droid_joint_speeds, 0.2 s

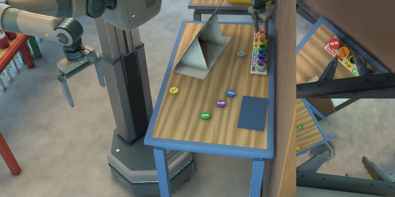R joints 6 110 0 116 111 -87 24, 410 -531 459, 0 0 -100, 0 -100 0, 128. L joints 59 89 -101 109 -121 56 -64, 353 641 79, 3 22 -98, 99 -14 0, 58. Torso joints 880. Base. Camera 1394 -998 1356, -59 44 -67, 67 73 -11

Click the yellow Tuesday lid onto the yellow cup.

[-0.02, 0.00, 0.01, 0.00, 0.00, 0.00, 0.00, 0.00, 0.00, -0.12, 0.12, 0.43, -0.09, 0.19, -0.21, 0.54, 0.000, 0.000, 0.000, 0.00]
